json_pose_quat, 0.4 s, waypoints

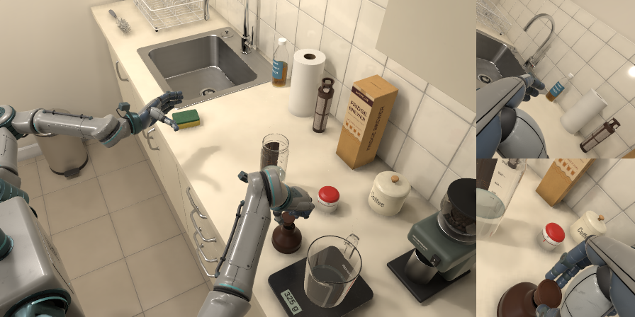R 660 -214 116, -1 0 -100, 100 0 -1, 30, tips 15 21 122, 24 66 123, 6 66 123, -8 29 64, -17 31 57. L 599 218 213, 81 -56 -15, -57 -82 0, 93, tips 15 34 107, 21 -127 102, 4 -128 106, -12 -128 103, -31 -122 80. Camera 216 -614 916, 41 58 -71, 81 -58 0
{"right": {"position": [0.660, -0.214, 0.116], "rotation": [0.002, -0.707, -0.707, 0.003], "gripper": 0.030, "thumb": [0.015, 0.021, 0.122], "index": [0.024, 0.066, 0.123], "middle": [0.006, 0.066, 0.123], "ring": [-0.008, 0.029, 0.064], "little": [-0.017, 0.031, 0.057]}, "left": {"position": [0.599, 0.218, 0.213], "rotation": [0.195, 0.723, -0.226, 0.623], "gripper": 0.093, "thumb": [0.015, 0.034, 0.107], "index": [0.021, -0.127, 0.102], "middle": [0.004, -0.128, 0.106], "ring": [-0.012, -0.128, 0.103], "little": [-0.031, -0.122, 0.080]}}

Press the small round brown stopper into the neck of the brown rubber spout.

{"right": {"position": [0.662, -0.218, 0.116], "rotation": [0.000, -0.710, -0.705, 0.006], "gripper": 0.015, "thumb": [0.017, 0.041, 0.117], "index": [0.022, 0.056, 0.120], "middle": [0.005, 0.056, 0.120], "ring": [-0.009, 0.029, 0.063]}, "left": {"position": [0.599, 0.218, 0.214], "rotation": [0.197, 0.722, -0.228, 0.623], "index": [0.021, -0.126, 0.103], "little": [-0.030, -0.121, 0.080]}}
